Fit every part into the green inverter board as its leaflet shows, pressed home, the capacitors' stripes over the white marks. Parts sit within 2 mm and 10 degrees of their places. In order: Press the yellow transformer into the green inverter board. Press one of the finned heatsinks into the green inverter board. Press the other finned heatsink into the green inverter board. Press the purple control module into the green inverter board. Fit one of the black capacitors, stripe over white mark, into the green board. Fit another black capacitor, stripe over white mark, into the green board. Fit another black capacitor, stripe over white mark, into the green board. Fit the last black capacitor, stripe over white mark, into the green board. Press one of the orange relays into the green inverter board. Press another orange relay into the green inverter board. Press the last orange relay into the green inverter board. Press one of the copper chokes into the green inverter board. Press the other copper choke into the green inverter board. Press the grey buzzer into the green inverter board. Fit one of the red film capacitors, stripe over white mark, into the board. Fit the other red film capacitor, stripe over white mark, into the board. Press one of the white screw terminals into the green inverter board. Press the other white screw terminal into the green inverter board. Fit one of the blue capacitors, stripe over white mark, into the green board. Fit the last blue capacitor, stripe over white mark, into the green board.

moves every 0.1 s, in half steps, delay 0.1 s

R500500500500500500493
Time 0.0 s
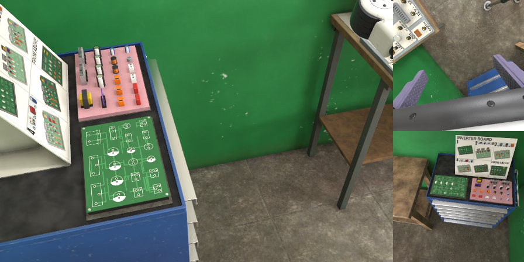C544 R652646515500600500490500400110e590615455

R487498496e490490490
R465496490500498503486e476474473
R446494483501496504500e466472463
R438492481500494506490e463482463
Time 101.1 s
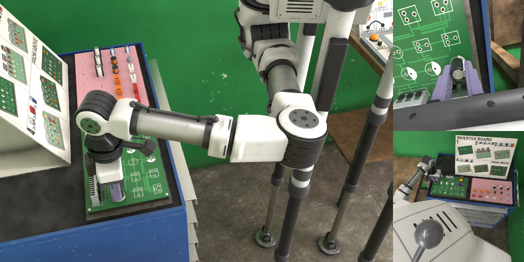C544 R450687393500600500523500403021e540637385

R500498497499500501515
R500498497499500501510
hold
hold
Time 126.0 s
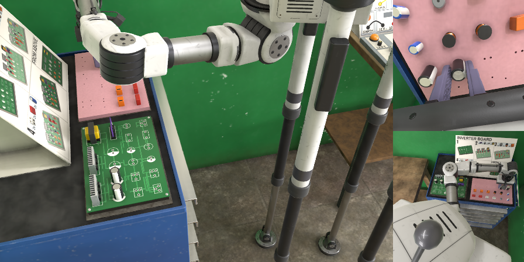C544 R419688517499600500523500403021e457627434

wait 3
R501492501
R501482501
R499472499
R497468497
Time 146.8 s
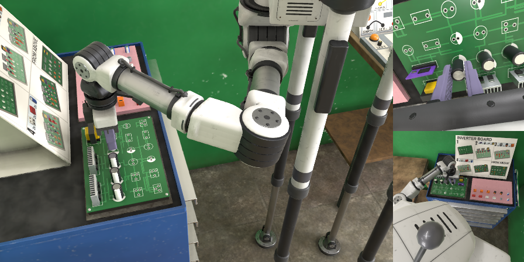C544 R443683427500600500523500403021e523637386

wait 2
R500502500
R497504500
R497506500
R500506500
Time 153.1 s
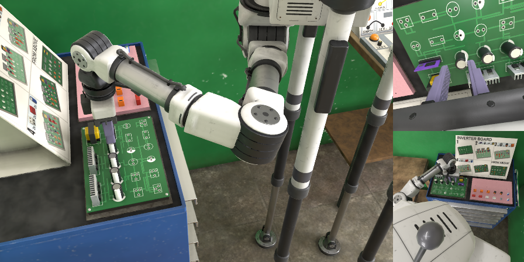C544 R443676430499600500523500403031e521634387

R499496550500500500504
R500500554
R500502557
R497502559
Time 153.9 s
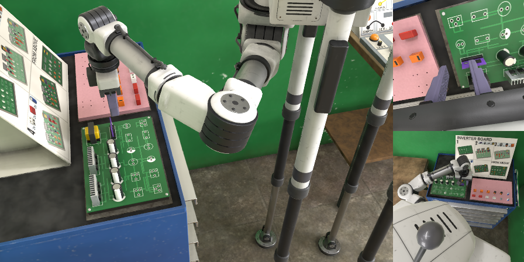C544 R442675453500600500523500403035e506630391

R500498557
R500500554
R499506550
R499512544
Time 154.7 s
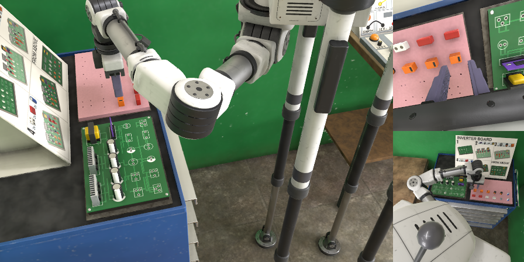C544 R442679471500600500523500403032e493629397

R500532500
R500528500
R500524500
R500520500
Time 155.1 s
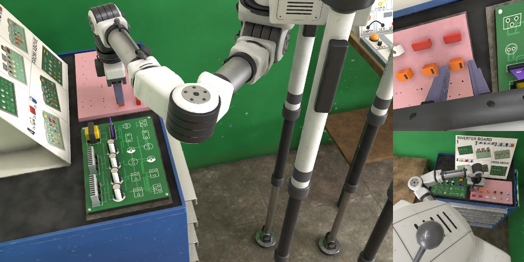C544 R442685471500600500523500403032e493633396

R499518499
R500514500
R500510500
R499506501
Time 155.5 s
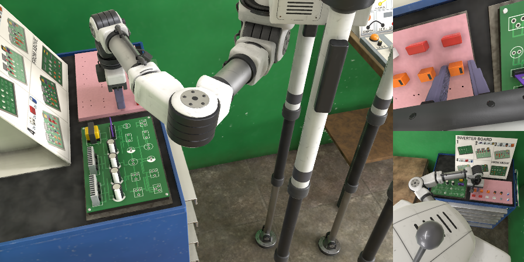C544 R442689471500600500523500403032e493635396

hold
R500500500
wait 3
R500500503
R499500504500500500468
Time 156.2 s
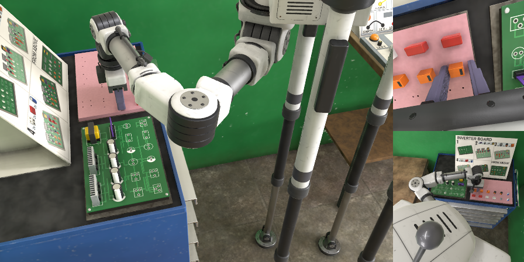C544 R442689471500600500523500403032e493635396

R499500504
hold
hold
hold
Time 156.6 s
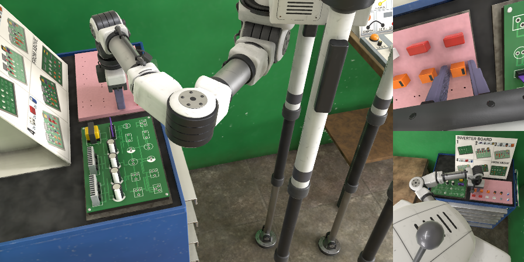C544 R442689472500600500523500403023e492635397

hold
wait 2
R500494500
R499486501
R499478501
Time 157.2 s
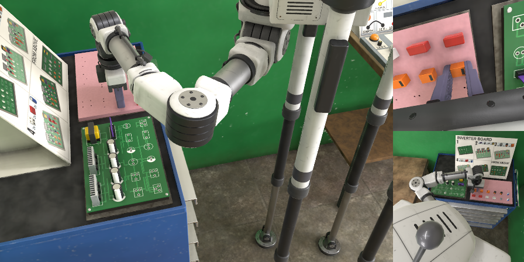C544 R442689472500600500523500403021e492634397

R501474501
R504468496e506478500
R504466487
R507474476
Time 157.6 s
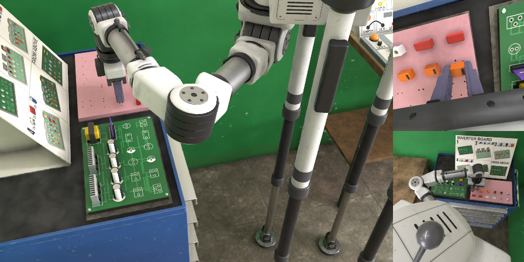C544 R442683472500600500523500403021e493631397

R508484466
R511492458
R512496453
R515498448
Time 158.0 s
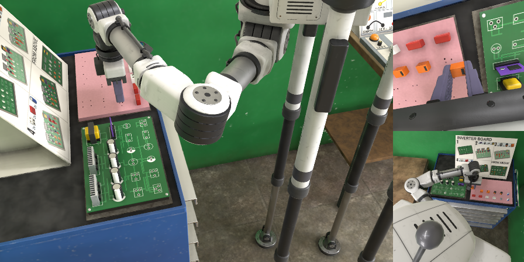C544 R444680464500600500523500403021e501631393

R517500441499500499500e556504480
R518502433e562504480
R519502432e564508481
R519500429e566510481
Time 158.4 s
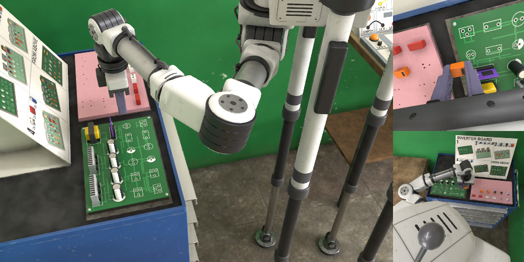C544 R447680451500600500523500403021e513633389

R519504424e569514484
R519502421e568512488
R519502424e562512491
R518498428e557508494
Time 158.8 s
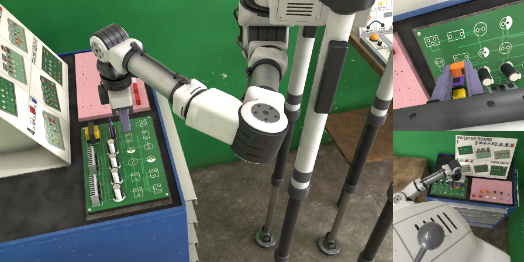C544 R452680436500600500523500403021e527636386

R518500431e555508495
R518502436e547508498
R514498441e544486501
R514498443e544466504
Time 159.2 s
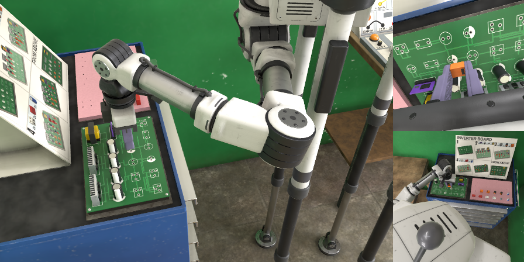C544 R455680422500600500523500403021e537636385

R512498445e538474504
R511496446e531490503
R511498449e527502501
R512498453e523504503
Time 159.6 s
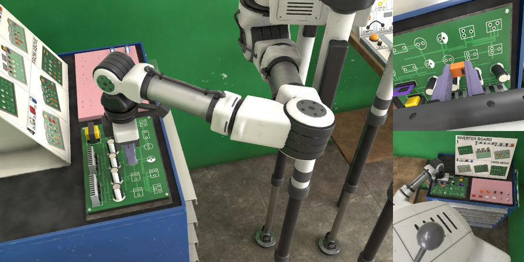C544 R457680410500600500523500403021e544633386

R513498459e523504503
R511500463e520502503
R508502466
R508508469
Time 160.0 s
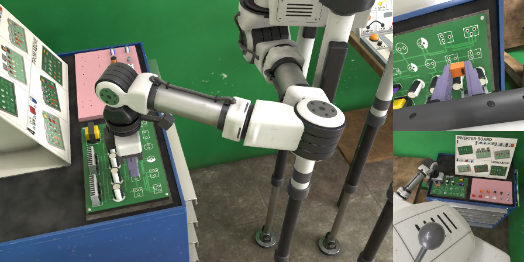C544 R460679402500600500523500403021e548633387

R507512473
R506516480
R506518486
R504520493
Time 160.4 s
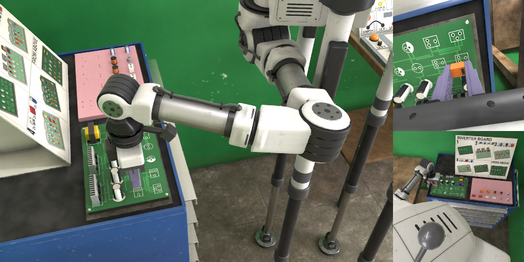C544 R461682397500600500523500403021e550636387

R503518497
R500514500
R500510500
R499506501
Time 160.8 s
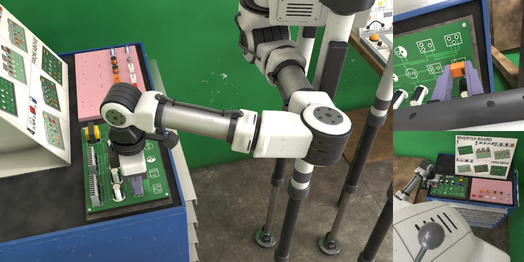C544 R461685396500600500523500403021e551638387

hold
hold
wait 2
R501500496
hold
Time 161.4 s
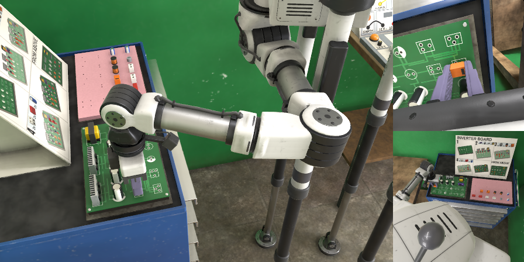C544 R461686396500600500523500403021e551638387

R501502496
R500504500
hold
hold
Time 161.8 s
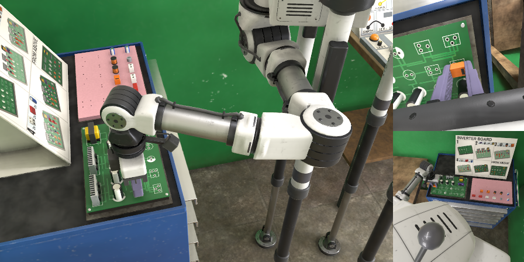C544 R462687396500600500523500403021e551638387

hold
R499500499
R497500497
hold
hold
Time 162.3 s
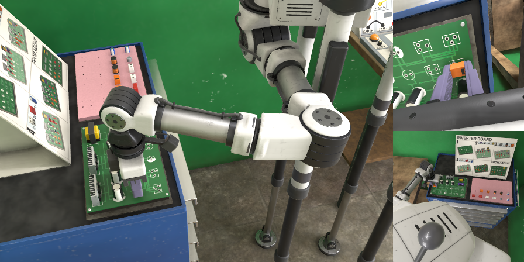C544 R461687395500600500523500403021e550638386

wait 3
R501500501
hold
R501502501
hold
hold
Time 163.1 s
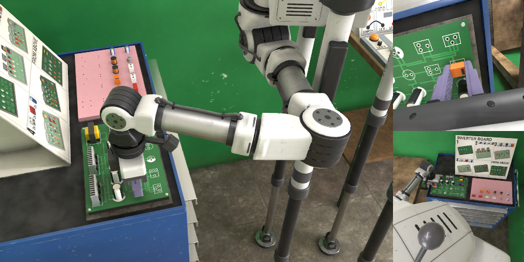C544 R461687396500600500523500403021e551638386

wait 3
R501506499
R501508499
R501510499
R500510500
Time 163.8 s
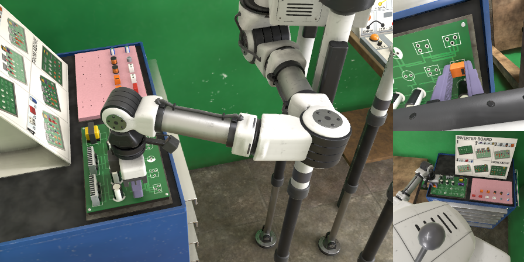C544 R461687396500600500523500403021e551639386

hold
R500508500
R501508499
R501510499
hold
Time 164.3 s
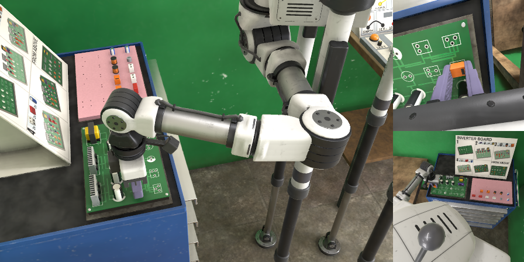C544 R461688396500600500523500403021e551639386

hold
R500508500
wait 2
R500502500
R503502500
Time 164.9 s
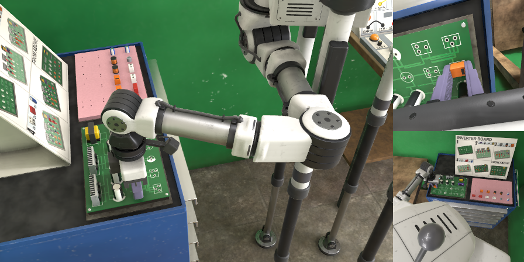C544 R461688396500600500523500403021e551639386

R503500500
R503498500
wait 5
R500500500500500500500
hold
hold
hold
R500500500500500500514
R500500500500500500510
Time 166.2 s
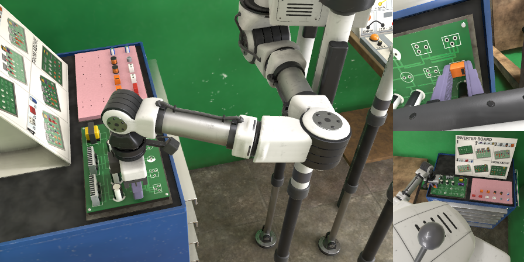C544 R461688396500600500523500403021e551640386

hold
hold
hold
hold
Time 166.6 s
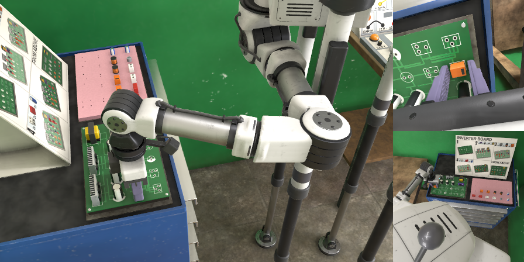C544 R461688396500600500523500403031e551640386

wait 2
R500492500
R501482501
R500474500
R501472501
R499474510
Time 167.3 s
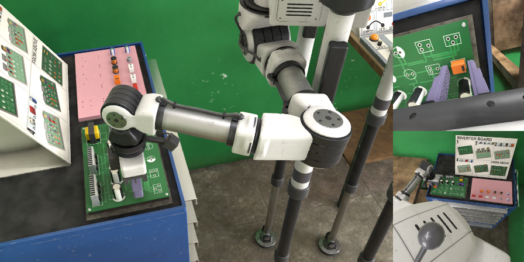C544 R461685396500600500523500403031e551638387

R496476524
R492482537
R490488544e482486499
R486494548e476486499
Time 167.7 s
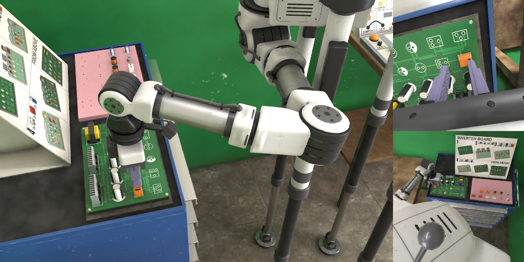C544 R460680401500600500523500403031e548635386

R483498551
R479498561
R476496567
R479498572
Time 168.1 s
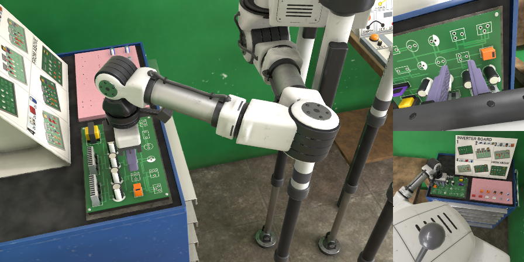C544 R457679413500600500523500403031e541634386

R479500575e452486500
R481502582e448484502
R481502585e441486503
R482502584e438490506
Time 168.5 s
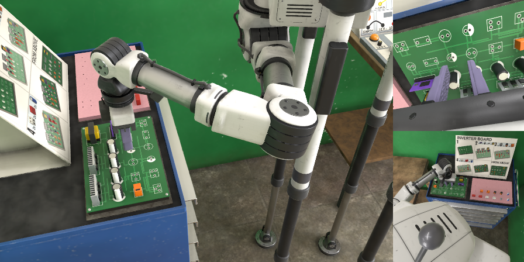C544 R453679429500600499523499403031e530631386

R481502579e436490507
R481502576e435490512
R481500576
R482500575
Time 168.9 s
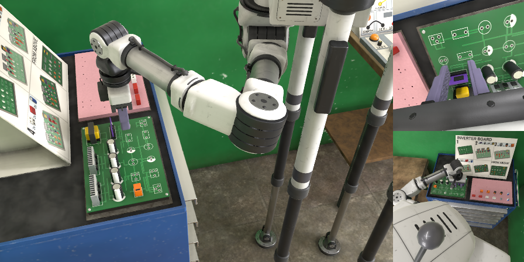C544 R449680446500600499523499403031e516629389

R482496572
R482498567
R483500565e441486523
R483502562
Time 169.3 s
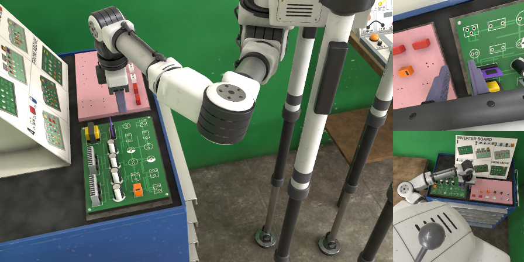C544 R445679460500600500523500403031e503626393

R483502559
R485504555
R486504551
R488504547
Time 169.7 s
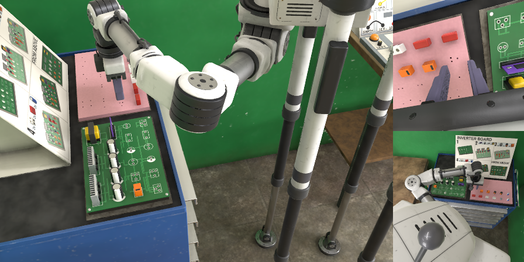C544 R442680472500600500523500403031e492625399

R488504544e462492524
R490508538
R492512534
R494520525
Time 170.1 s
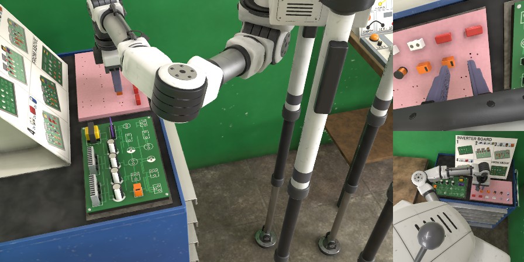C544 R440681481500600500523500403031e484624404

R494524517
R497526509
R499524501
R500520500
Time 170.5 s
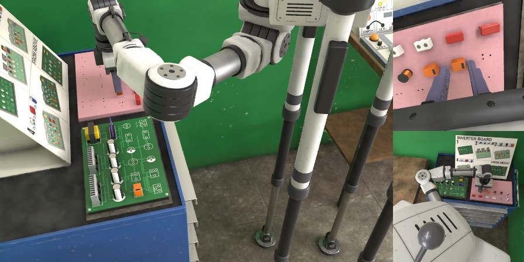C544 R439686484500600500523500403031e482627405

R499518501
R499514501
R499510501
R500506500
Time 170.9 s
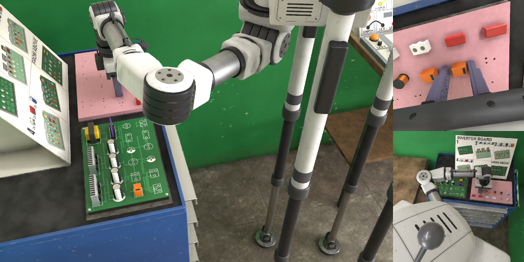C544 R439690484500600500523500403031e481629405

hold
hold
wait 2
R500500497
R501500496500500500469
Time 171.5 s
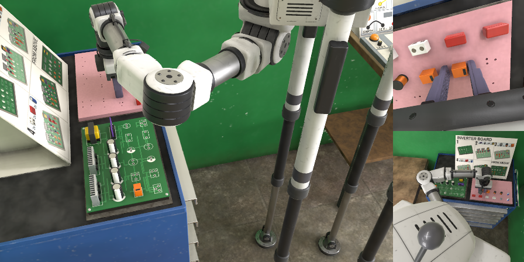C544 R439690484500600500523500403031e481629405

R501500496
hold
hold
hold
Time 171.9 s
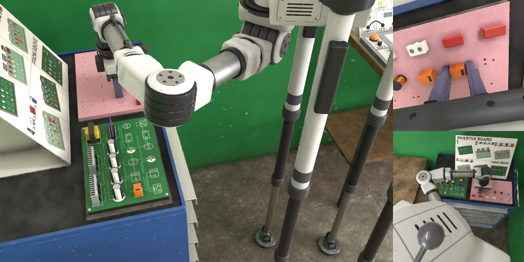C544 R439690484500600500523500403021e482629404

hold
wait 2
R500494500
R500486500
R501478499e504482501
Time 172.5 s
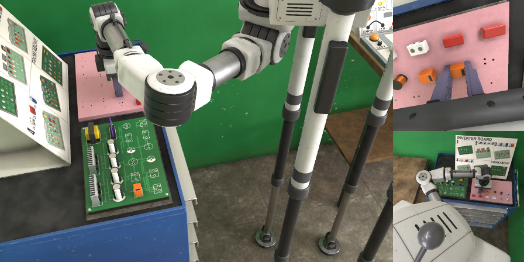C544 R439689484500600500523500403021e482628404

R501472499
R503468494
R503468486
R507474476
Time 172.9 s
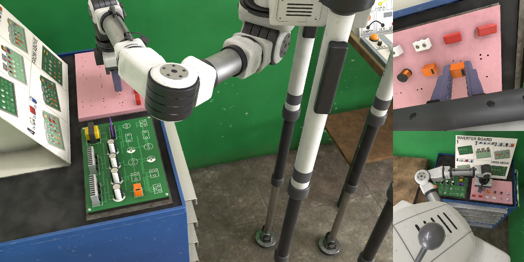C544 R440683483500600500523500403021e484625404

R510482467
R514490460
R514496455
R517500446e551502471
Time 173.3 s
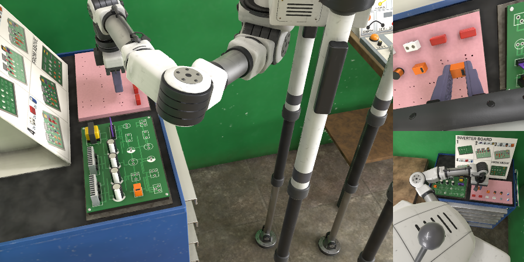C544 R442680475500600500523500403021e491625399

R518500439e558502470
R519500432499500499500e563506470
R518500428e565510471
R517500426e566512473
